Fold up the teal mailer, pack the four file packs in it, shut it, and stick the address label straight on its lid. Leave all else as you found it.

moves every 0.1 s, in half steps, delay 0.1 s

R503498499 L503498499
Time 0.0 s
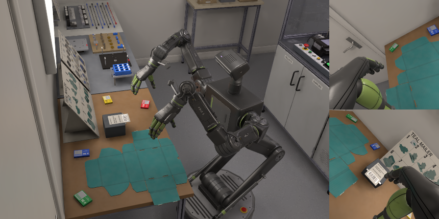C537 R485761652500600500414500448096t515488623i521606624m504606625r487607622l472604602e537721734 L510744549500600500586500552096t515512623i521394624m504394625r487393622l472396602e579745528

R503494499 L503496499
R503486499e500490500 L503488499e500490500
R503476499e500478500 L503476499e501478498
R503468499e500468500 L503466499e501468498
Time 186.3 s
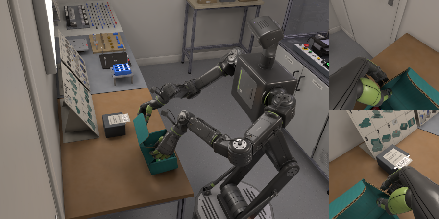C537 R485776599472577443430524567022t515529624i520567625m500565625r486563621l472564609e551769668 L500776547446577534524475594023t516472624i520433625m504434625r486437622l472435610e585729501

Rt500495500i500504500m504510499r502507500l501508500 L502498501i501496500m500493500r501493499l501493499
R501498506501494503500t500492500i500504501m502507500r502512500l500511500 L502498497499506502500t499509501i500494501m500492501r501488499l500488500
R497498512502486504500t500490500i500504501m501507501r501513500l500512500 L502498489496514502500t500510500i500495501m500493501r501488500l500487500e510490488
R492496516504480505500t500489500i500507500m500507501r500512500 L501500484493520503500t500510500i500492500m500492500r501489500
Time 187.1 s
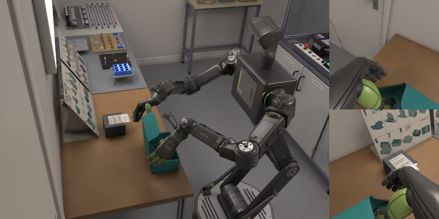C537 R482776603482577439414517548055t515512624i521582626m504582625r488582621l473585609e552767678 L500776543453577542547482586055t515488624i521418625m504418625r487418622l472416609e592727495

R494490517500478504500 L504490483497520505500
R502478534500482504500t500499500i500501500m500501500r500501500l500501500 L520480477500518504500t500501500i500499500m500499500r500499500l500499500
R515462557499486502500e508478562 L539464461501514503500e555472462
R517462559501484503500t500499500r500501500 L543462459496518502500t500501500r500499500
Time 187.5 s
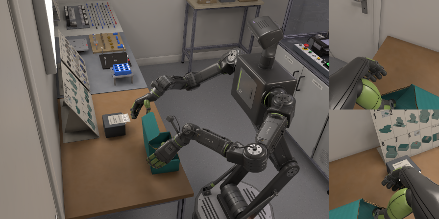C537 R482772610489577437408516536057t515511624i521583626m504583625r487583621l473586609e553764688 L504772537457576548559484579057t515489624i521417625m504417625r487417622l472414609e601724488

R508480536506474509500 L527478472489526502500m500499500r500499500
R500494519511468509500 L510494480486530503500
R493498515512468510500 L501496484486532503500
R494496513511468512500 L501496487484532502500
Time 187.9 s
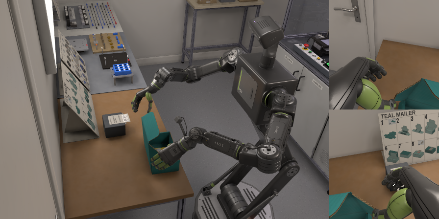C537 R483769616497580441401507515057t515511624i521583626m504583625r487584621l473586609e554760697 L507769532466580549575492565058t515489624i521417625m504417625r487416622l472414609e608720484

R499496513511468512500 L506494487483532504500
R502494516511468512500 L508494488483534504500
R502494516510468511500 L508494488483532504500
R499496516511468509500 L508496488485532505500
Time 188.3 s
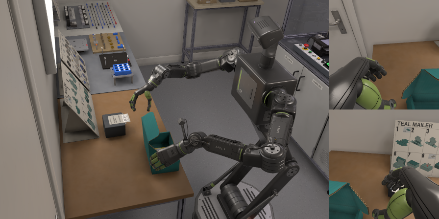C537 R482769620503585448400498491057t515511624i521583626m504583625r487584621l473586609e553756701 L509769529476586546589501545058t515489624i521417625m504417625r487416622l472414609e611718483

R497498515512468510500 L508496488485532505500e504482498
R496496514511468512500 L508496488483532504500
R497496515511468512500 L506496487483534504500
R500496514511468512500 L508498488484534502500
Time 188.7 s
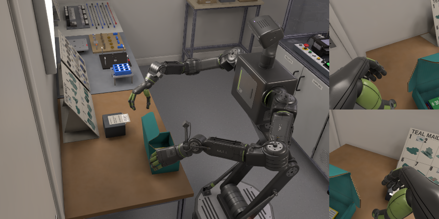C537 R481769623508590457406492466057t515511624i521583626m504583625r487584621l473586609e553752704 L510769526484590540598508521058t515489624i521417625m504417625r487416622l472414609e612714483

R499496513511468512500 L506494487485532505500
R499496513511468512500 L505496489485532505500
R500496514510468511500 L507498490483532504500
R499496513510466511500 L507496490484534506500
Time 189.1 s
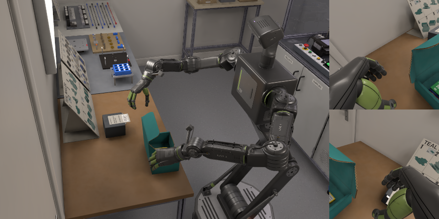C537 R481769626509594467419488443057t515511624i521583626m504583625r487584621l473586609e551749704 L511769523491594533599511495058t515489625i521417625m504417625r487416622l472414609e612715483

R498496511509466513500 L508496488486534507500
R497496508507468514500 L507496490486532507500
R497496508506468516500 L504494491487534509500
R497494508504468517500 L503494492490534512500
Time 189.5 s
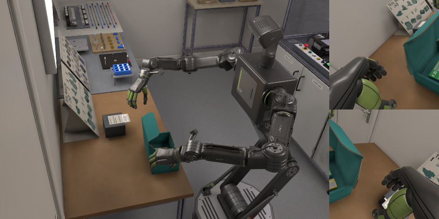C537 R480768629507596475437484424057t515511624i521583626m504583625r487584621l473586609e549747703 L512768520493597525594515469058t515489624i521417625m504417625r487416622l472414609e611717483

R496494507499468516500 L499494494493532515500
R493492503495468516500t500499500i500501500 L496494495495532516500t500501500
R492492497492468516500 L493494496497532519500
R492492495489470517500m500501500r500501500l500501500 L492492497500528522500i500499500m500499500r500499500
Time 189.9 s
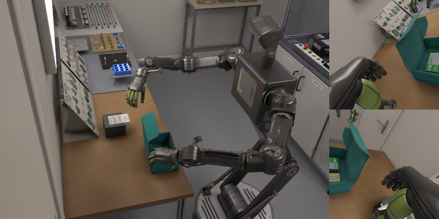C537 R478767629501596472460475412058t515510625i521583626m504583625r487584621l473586609e547748700 L510767519486596524581525446058t515490625i521417625m504417625r487416622l472414609e610722484

R490492493485474516500 L487492501505526522500
R489492491480476516500t500498500i500501500m500502500r500502500l500501500 L484492506508526524500t500502500i500498500m500498500r500498500l500498500e480526513
R488494485476478515500l500501500 L482494510511524526500m500499500
R489496474472486513500t500496500i500504500m500504500r500504500l500503500 L479496518514514526500t500504500i500496500m500496500r500496500l500497500
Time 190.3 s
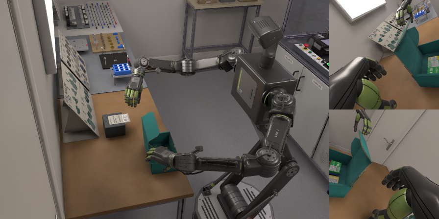C537 R475766626496591458481458411061t515509625i521584626m504585625r487585621l473587609e545750694 L506766520475591533563542434061t515491625i521415625m504415625r487415622l472412609e606728486

R492500461470500509500 L474500529521498523500l500497499
R496504455472512503500t500494500i500506500m500506500r500506500l500505499 L473502538524488518500t500506500i500494500m500494500r500494500l500495499
R499504450469518499500 L475502543526482515500
R505504444471520498500t500496500i500504500m500504500r500504500l500503499 L473502549526480512500t500504500i500496500m500496500r500496500l500497499e499560523
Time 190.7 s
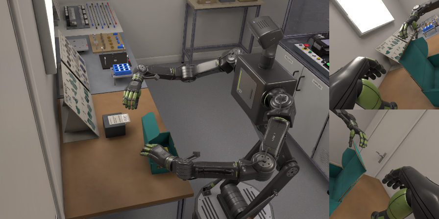C537 R473766615490579439478439424072t515503625i521590626m504590625r487591622l473592608e548758689 L499766528459579546559561447072t515497625i521409626m504410625r487409622l472407608e606738489

R510504437473520497500e526542479 L471506555524480511500e497568531
R509502449481516497500 L479504548518484509500
R505502477491508499500 L491500525508492505500t500501500
R502498497
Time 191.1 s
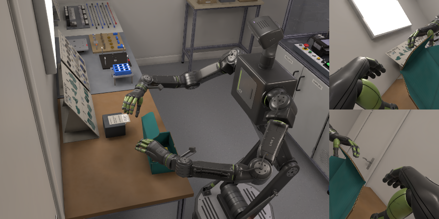C537 R474767605484570430469429436075t515502625i521592626m504592625r487593621l472594608e553765686 L494766537450570550561570463076t515498625i521408626m504408625r487407622l472406608e606748494

hold
hold
R542492515500506496500t500504500i500496500m500495500r500495500l500495502 L523492505499508497500t500496500i500504500m500505500r500505500l500505502
R576488526502512494500 L540486512502512494500
R568490508t500504500m500495500r500495500 L536488526502508497500t500496500i500504500m500505500r500505500
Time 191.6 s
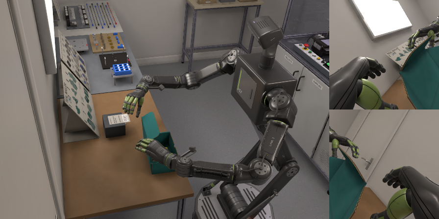C537 R479766607483571431465430437072t515503625i521590626m504590625r487590621l472591608e559767694 L497766538453571552560570461073t515497625i521410626m504410625r487409622l472408608e608747492

R540496483t500501500i500501500m501500500 L520496535t500499500i499500500m500501500
R523504472t500505500i500498500m500499500 L510502533t500495500i500502500m500501500
R519502474499500497500t501505500m500499500 L509502530t500494500i500503500m500501500
R525500473t501505500 L510500533
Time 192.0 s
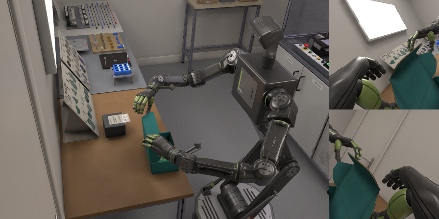C537 R488766604482571432464431438066t514507624i521588626m504587625r487587621l472589609e561768695 L501765545454571554560569460066t515494625i521412626m504413625r487413622l472411609e609747492

R528498471t501505500i500497500m500498500 L509498537t501495500i500503500m500502500
R523500472t501499500i500499500m500499500l500501500 L507498538t501502500i500499500m500501500l500499500
R515504474 L503502533i500499500
R508508477t502498500i500501500m500501500l500500499 L498506525m500499500l501500500e487498506
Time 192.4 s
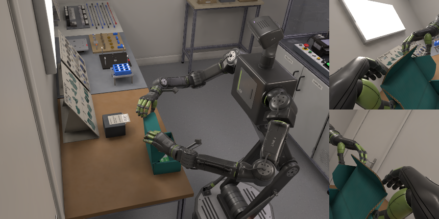C537 R492766598483571432463431438062t514508624i521585626m504586625r487587621l473589609e561769694 L502765552454571554560569460063t514492624i521414626m504414625r487413622l472411609e608747492

R507510478t502499500 L499510521t502501500e488496504
Rt503500500 L499504513500500500500e492502505
R505500496l500501500 Lt503500500l499499500
R503498499l500501500 Lt503499500
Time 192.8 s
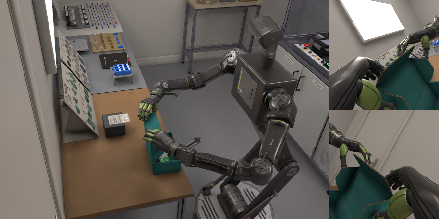C537 R493768594483571432463431438065t514506624i521586626m504586625r487587621l473586610e561770692 L502767555455571554560569459066t514494624i521414626m504414625r487413622l473411609e607747492

hold
Rl499502499 L502500501
R503504499l499503499 L504506500t503498501
R504508500499500502500t502502501 L506514502
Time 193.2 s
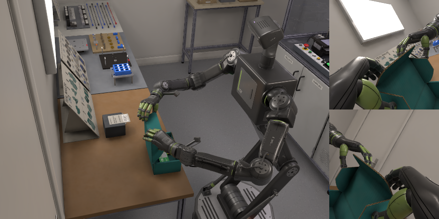C537 R493768594483571432463431438065t515506624i521586626m504586625r487587621l473586610e562771692 L502768555455571554560569459065t515494624i521414626m504414625r487413622l472410609e607747493

R512506503497500508500t502502501 L511512505500500507500
R518506505497500515500 L517508506497500515500t501498500
R525508506496500521500t501501500i500501500r500496500l499500499 L523510508496500521500t500497500i500502500m500501500r500506500l500506500
R528510504495500526500t500505500i500498500m500498500r500495500l500497499 L526510507494500525500t499495500i500504500m500502500
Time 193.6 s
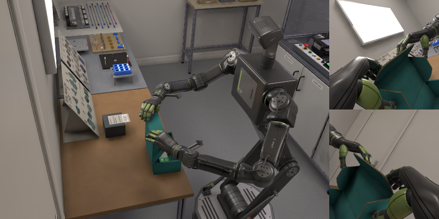C537 R496769595476567430471426439065t515508625i521588626m504587625r487586621l473587610e566773694 L505770556448567553553574458065t516492625i521412625m504414625r487414622l472412610e612754494

R531512503494500527500i500496500 L527512506493500526500t499496500
R528512504494500525500 L526514505493500526500i500506500m500502500r500502500l500501500
R518510502496500517500m500499500r500498500l499500499 L515510503496500517500t500498500i500504500l500501500
Rt501501500i501497500 L504504500t500499500
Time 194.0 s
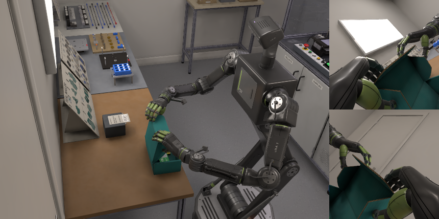C537 R501771596465559428483420442061t514510625i520588625m504585625r487582622l473584609e575779693 L510771557437560550540580455062t515491625i521412625m504416625r487419622l472417609e619763498

Lt500500499i500503500
Rt501500500i500498500 Lm500499500
R504502500499500502500t501499500i500498500 L502502501498500503500t500501500i500503500
R515508503497500515500 L516510505496500517500
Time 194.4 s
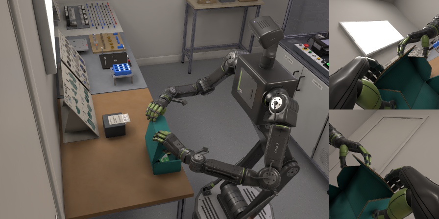C537 R501772596464559428484420443062t515509625i521589625m504585625r487581622l472583609e575779693 L510771557437559550539580455063t515492624i521412625m504415625r487419622l472418609e619764499

R527516506493498529500m500501500 L528518508493500529500
R535522508492498535500 L535524508493500533500i500503500
R533524507493500536500 L535526508493500536500e540556557
R530526505493502536500 L529528507493500536500
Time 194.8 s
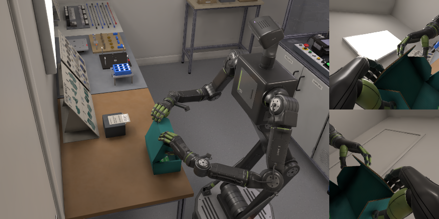C537 R507775598452545425504416447064t515508625i521588625m504585625r487581622l472583609e588787686 L516775558424545548519585451065t514493624i521412625m504415625r487419622l472417609e628776509

R528530504493500536500 L525530506492500538500
R527532503493500536500e546520458 L523532505491498537500
R524530504493500533500e533512471 L520532506493498533500
R515518503496500521500e516506486 L512520503496500521500e506522539
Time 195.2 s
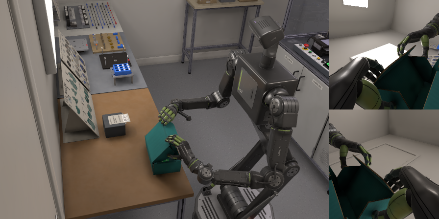C537 R512781599442527423527417451064t514508625i521588625m504585625r487581622l472583609e599791678 L521781559414525545496584446065t514493624i521412625m504415625r487419622l472417609e633784521

Ri500499500e503502495 Li500502501
R500500500499500502500
hold
Ri500498500 Lt502499500i500503500
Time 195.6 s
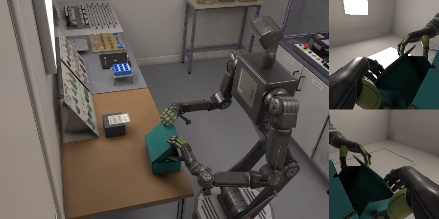C537 R513781599441524423529417452064t514508625i520588625m504585625r487581622l472583609e599791677 L521782559414523545493584445065t514493624i521411626m504415625r487419622l472417609e633785523

L501500503t503497500i500505500m500501500
R502500501501500503500 L501502503499500502500t503496500
R508508503506500513500 L508510503490500508500i500504500
R513514506511498524500 L513516501480500516500t503498500e504506512
R512512508516498527500 L513516501474502519500t502499500i500503500e503506514
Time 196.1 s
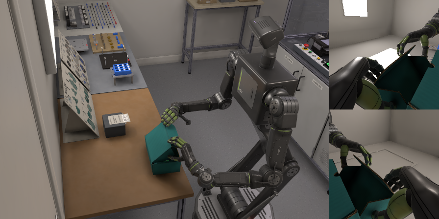C537 R514783599440522423535421449065t515507625i520588625m504585625r487581622l472583609e600791677 L522783559413521544490580441064t515492624i520412625m504415625r487419622l472417609e633786525

R507508507520498525500t501503500m500499500 L512512500470502514500t501499500
R507504507522496521500t500504500i501498501 L508506498470502509500t499499500m500499500
R507502507524496518500l500499500 L507504497470504509500
R506502506524496518500t500498500i500499500m500502500r500506500l500504501 L506502499468504508500i501503500
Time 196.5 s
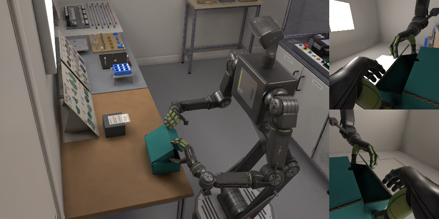C537 R515785601437523425549437440061t515510625i521587626m504585625r487581622l472583609e598790682 L524785559411521541481564426064t516492624i520411625m504415625r487419622l472417609e634785522

R506498506524496515500m500502500l501503501 L505496496472504503500t499501500m500499500r500494500l500494500
R502472516518498495500e476480549 L505474484486502489500m500499500l501496500
R500500500494500498500t500499500i500499500l500502500e504504491 L501500503507498500500
Re516514465 L499516513509498508500i501503500l500498500
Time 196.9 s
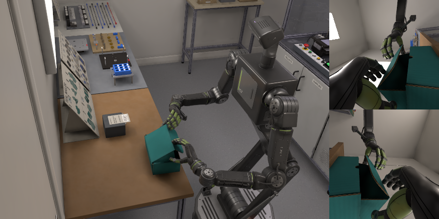C537 R515782603438530428553449433064t515508625i521586625m504586625r487587622l473587610e596788686 L525783557412528539480553417064t515493624i521412625m504414625r487414622l473413609e634783518

Ll500498500
Li501503501
R503498499
R501490503503500495500 L504492498499502497500
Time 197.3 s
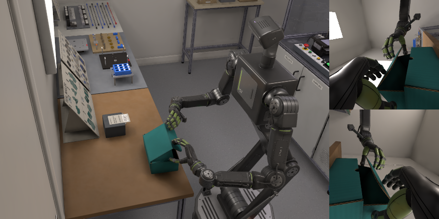C537 R515785601437525426554447435064t515507625i521586625m504586625r487587622l472589609e597789684 L524786559411524540479555419065t515493624i521413625m504414625r487413622l473411609e634784520

R499464513510500485500 L505470484498502484500i500503500
R499444523514502475500 L506452475497502472500i500502500m500499500l499499500
R505450518509508468500 L507452471498500466500
R511462509505514467500 L505462470501498465500t500501500i500499500m500498500r500498500l500499500
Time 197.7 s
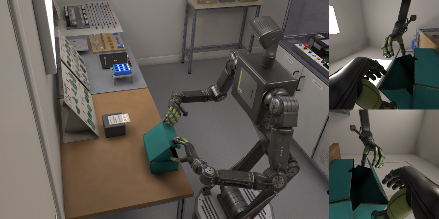C537 R515778605440539430546445430064t515507625i521586625m504586625r487587622l472589609e592785694 L525780555416537540486556419064t515493624i521415626m504414625r487413622l473411609e634777509

R513472506505518467500 L498472473501498465500i500497500l500499500
R512478503505520467500 L496480476499498464500t500502500i500496500m500498500r500498500l500498499e480450449
R511480502502520468500 L495484478499496464500e481448452
R511480502501520469500 L498486477498494466500t500503500i500497500m500498500r500498500l500498499
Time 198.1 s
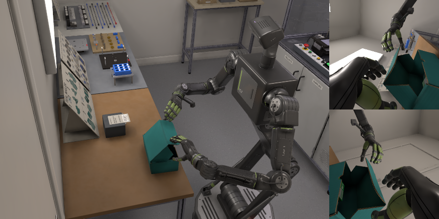C537 R517773606443556440521439424064t515507625i521586625m504586625r487587622l472589609e591781702 L525775549429559539504558418067t515494624i521412626m504412625r487411622l473411609e630766498

R512480503503520469500 L496484476498496466500t500502500
R512480503503520469500 L495484478498496463500t500503500i500498499m500498500r500498500l499495498
R509480504502520468500 L494484477498496463500
R507480504502520468500 L494486477498496466500t500502500i500498500m500498500r500498500l499494498
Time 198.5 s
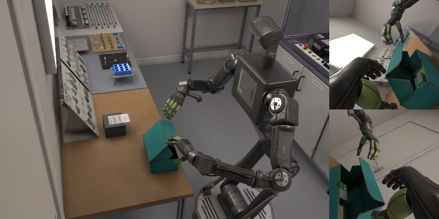C537 R520770607450570449494439421064t515507625i521586625m504586625r487587622l472589609e591782698 L525773543447577535522553418072t515497624i521410625m504410625r487409622l473411609e625756492

R508478503503520469500 L494486477498494466500m500498500
R509478504503520469500e482514455 L494486477498494463500t500502500i500498500m500497500r500498500l499495498
R511478505503520469500 L494488480498496463500m500498500
R511478505503520469500 L494488480498496466500t500502500i499498500m500498500r500498500l500498499
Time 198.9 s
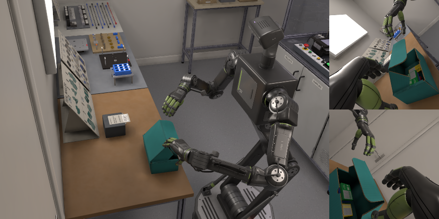C537 R522766607461582458468445423064t515507625i521586625m504587625r487587622l472589609e587785689 L524771538469589533539544419077t515499624i522408625m504407625r487407622l472406608e617749490

R509480504503520469500 L492488478498496466500
R508484503504518472500 L495488482499496468500
R503490502501510484500 L498490492498498482500
R502494501500502496500
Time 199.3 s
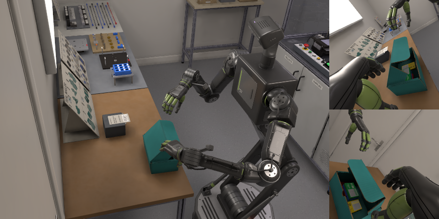C537 R524763608474590465447456428064t515507625i521586625m504587625r487587622l472589609e580785683 L523770533490594532550532420080t515500624i521406626m504406625r487406622l473407608e610745490

hold
R503498502
hold
hold
